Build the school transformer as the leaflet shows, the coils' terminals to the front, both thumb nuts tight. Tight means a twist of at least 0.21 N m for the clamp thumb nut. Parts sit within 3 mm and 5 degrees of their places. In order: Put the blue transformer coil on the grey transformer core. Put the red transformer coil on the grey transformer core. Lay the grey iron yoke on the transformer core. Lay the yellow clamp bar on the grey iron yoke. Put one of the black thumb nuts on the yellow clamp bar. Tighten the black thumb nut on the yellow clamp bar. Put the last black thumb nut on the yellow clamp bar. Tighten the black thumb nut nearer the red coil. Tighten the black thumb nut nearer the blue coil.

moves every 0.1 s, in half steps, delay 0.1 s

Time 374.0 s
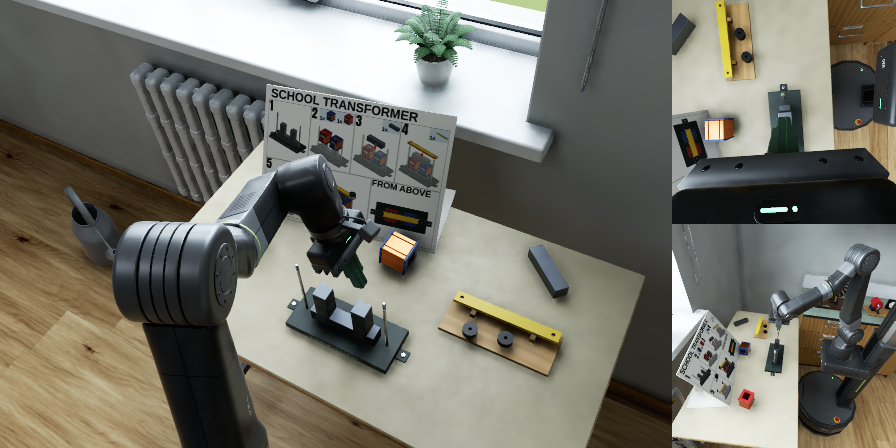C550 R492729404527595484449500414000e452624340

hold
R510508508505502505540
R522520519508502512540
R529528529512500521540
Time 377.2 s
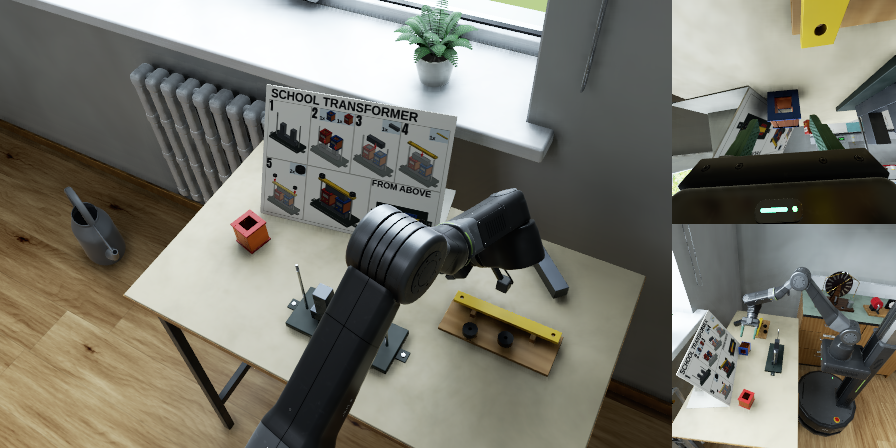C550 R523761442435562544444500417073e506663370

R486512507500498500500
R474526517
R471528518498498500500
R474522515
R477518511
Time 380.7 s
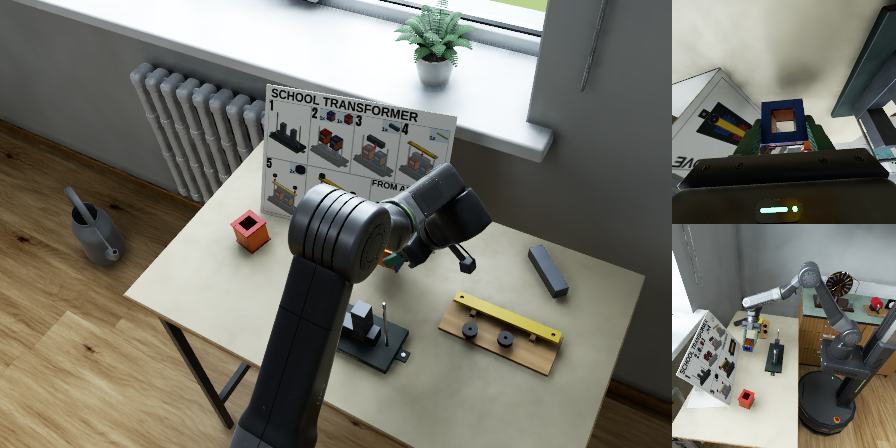C550 R508759443452582531444498417058e489651371

R493496494480502471500
R493496494480500471500
R495496495480500471500
R495498495478502471500
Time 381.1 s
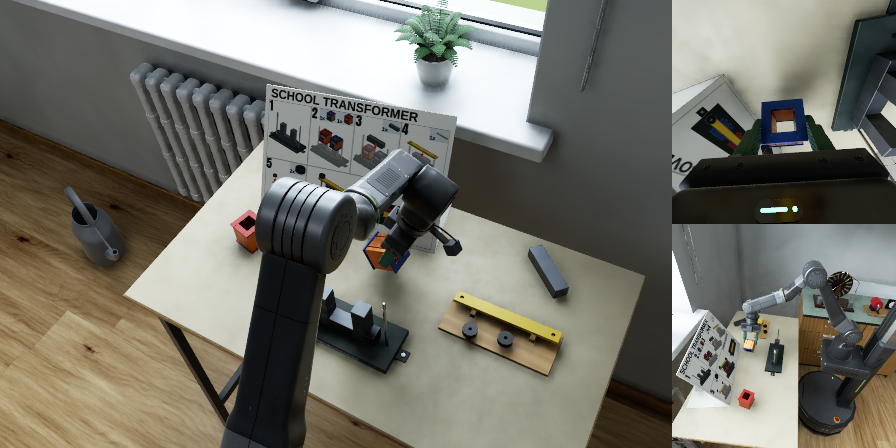C550 R506759442472594517443498418058e479647371

R495500495480502471500
R493500492480502471500
R493500492480502471500
R495500495480502471500
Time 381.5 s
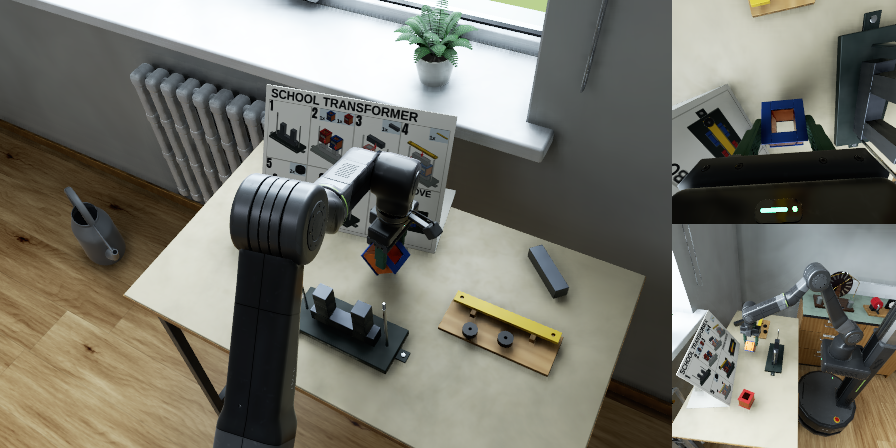C550 R505759441494600501441498419058e471647374

R495502495478502471500
R495502493478502471500
R495502495480502471500
R495504493480502471500
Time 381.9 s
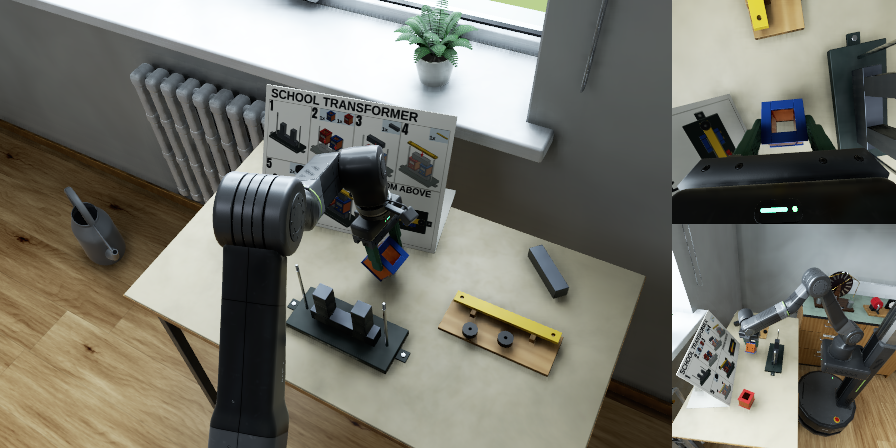C550 R504760440516597484439498421058e464650379

R495504493480502471500
R495502495480502471500
R495502495480502471500
R495502493480500471500
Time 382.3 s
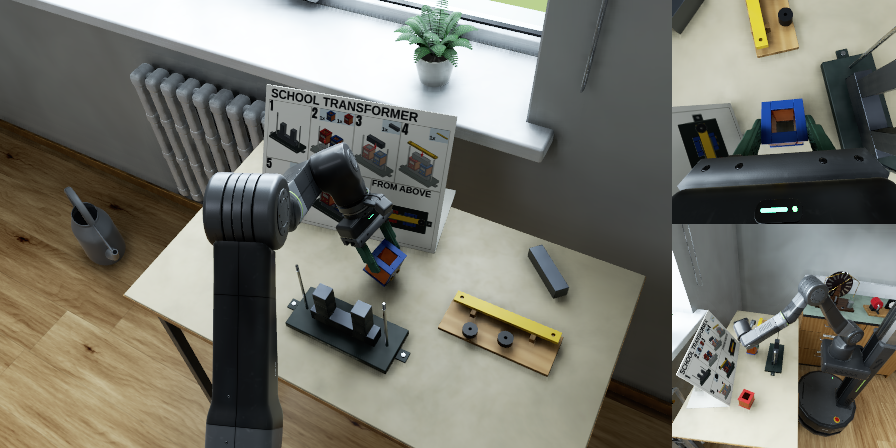C550 R503762440537588469437499422058e459656386

R495502495479500473500
R497502495484502478500
R497506495489502483500
R497508497
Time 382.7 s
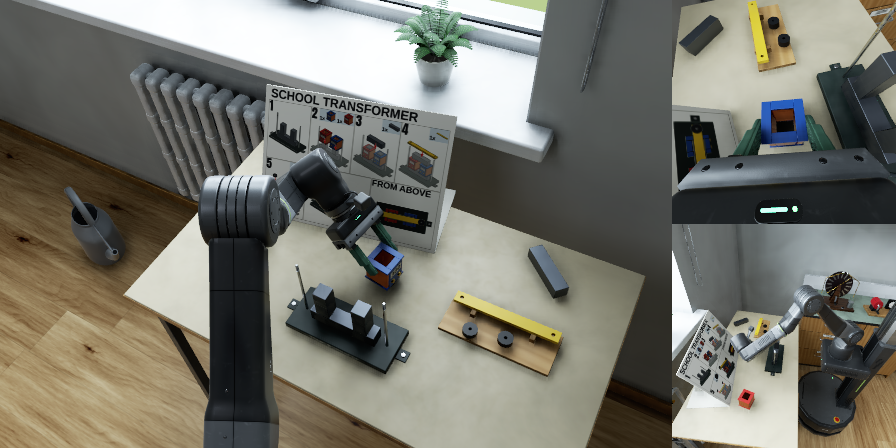C550 R502763439552574458437500423058e454663392

R496512499498500498500
R498514498
R498514498
hold
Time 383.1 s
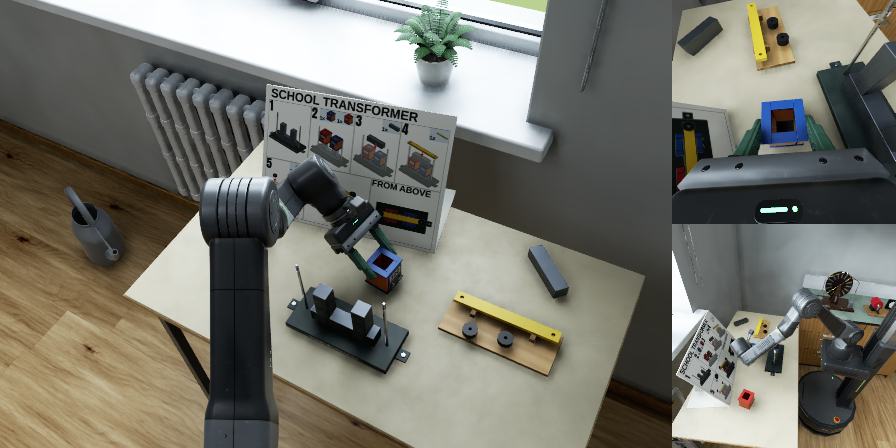C550 R502767439553572456437500423058e453667395

hold
R500498498500500500500
hold
hold
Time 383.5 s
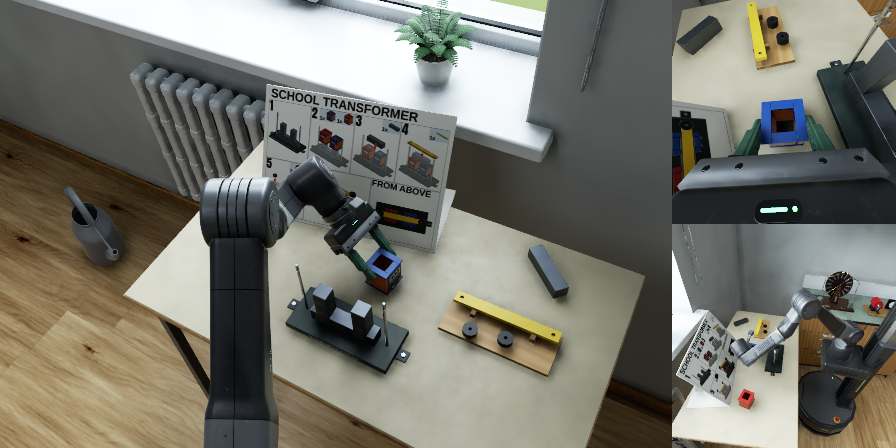C550 R502767439554572456437500423058e453667395

R501500496
R501502496500500500516
hold
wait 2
R498496498
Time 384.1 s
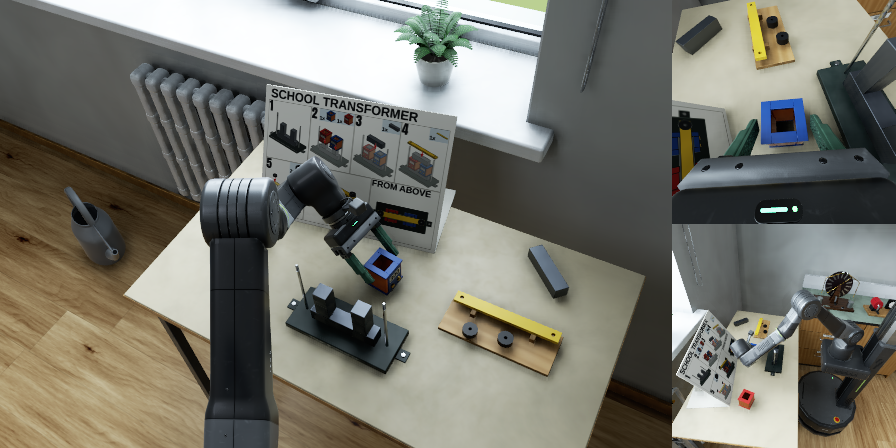C550 R502767439554572456437500423074e453668395

R493478505
R486460509502498500504
R487450505502496502500
R492452500499490504500
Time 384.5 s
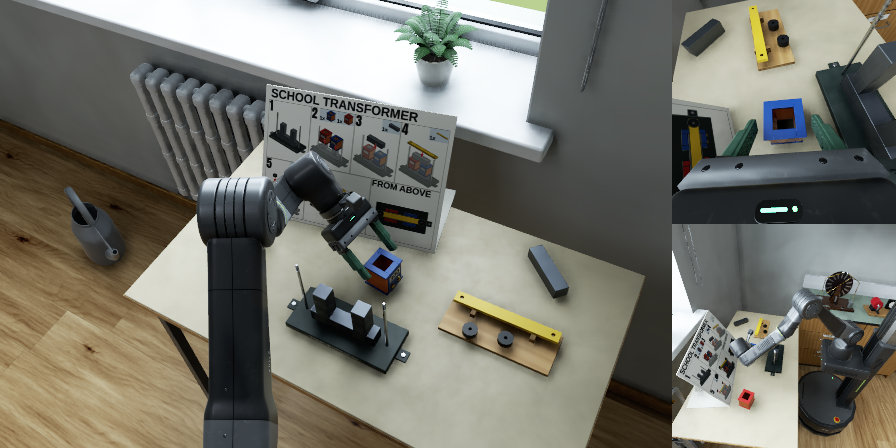C550 R500763440554572457437500422078e452666394

R496464499499480506500
R498478498498470510500
R502482498499466512500
R503482497499466512500
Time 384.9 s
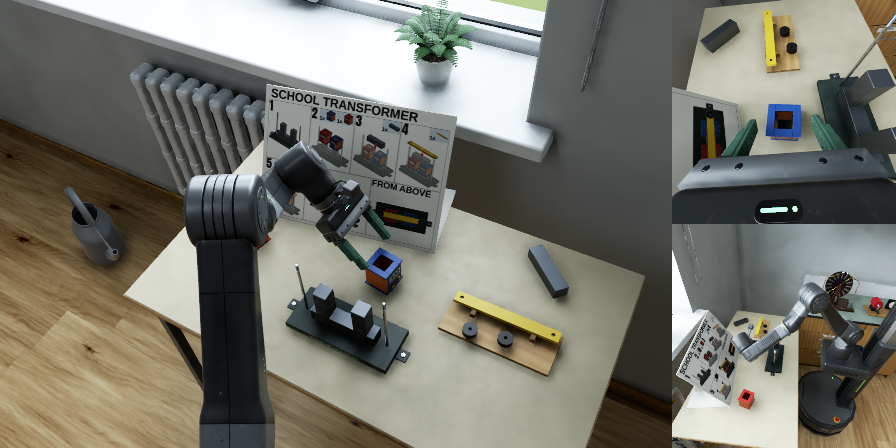C550 R499755440556575464449497414078e450658389

R503484495500466510500
R503484495500466510500
R503482495499466512500
R503484495499466512500
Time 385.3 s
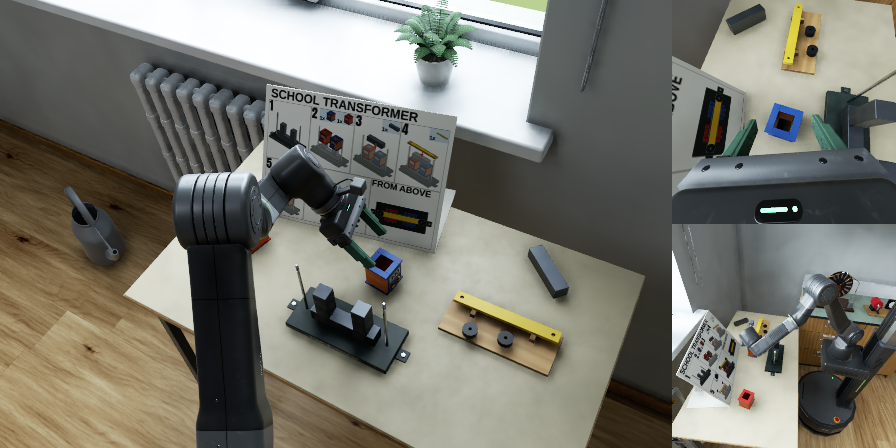C550 R500752440557579479474493404078e450650381

R504484493500466510500
R502484492500464510500
R502486492499464512500
R501488494499466512500
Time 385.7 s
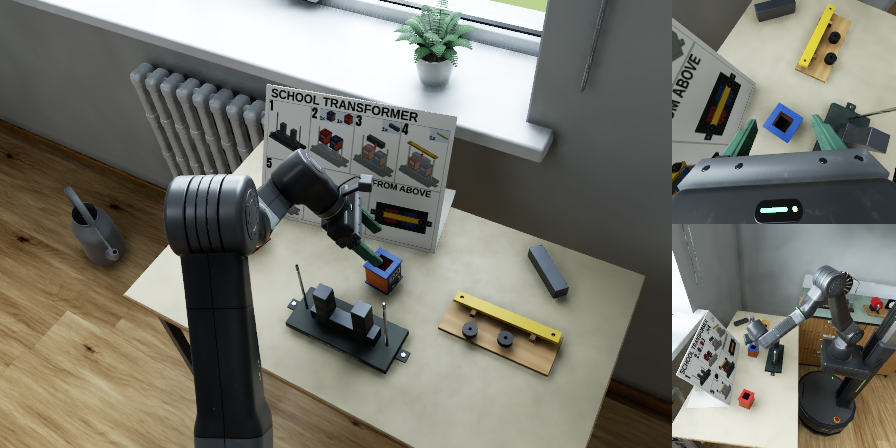C550 R500748439553584495505491401078e452641371

R501492494499466512500
R501498494499466512500
R501502494500466510500
R499506494498466510500
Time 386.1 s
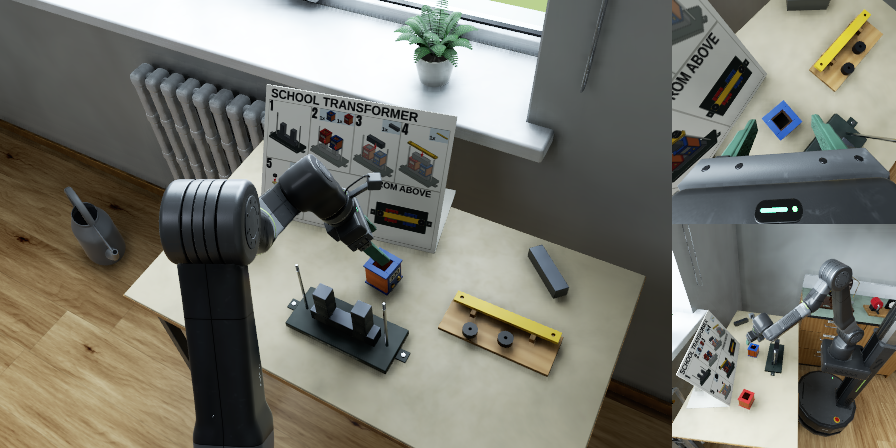C550 R500748438545589508532492405078e454637366

R499510494497466512500
R499514494499466512500
R499516494499466512500
R497516495500466510500
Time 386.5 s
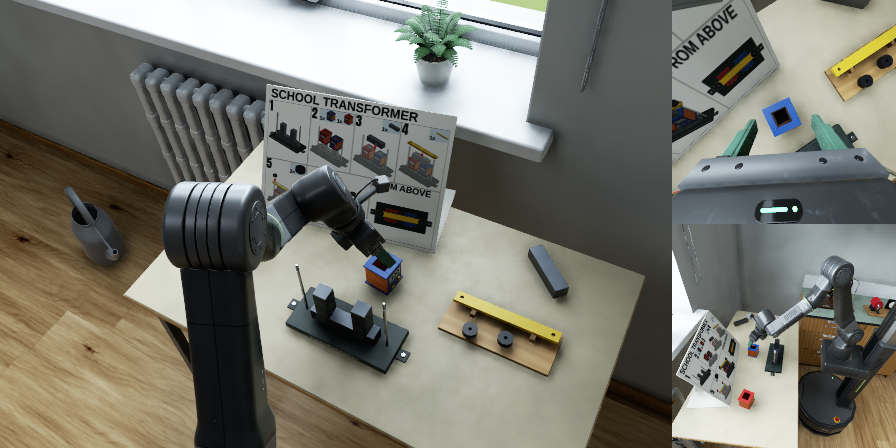C550 R500751437534592517556495417078e457636363

R498516498500468510500
R498516500500470510500
R500514500500476508500
R500510500499484506500
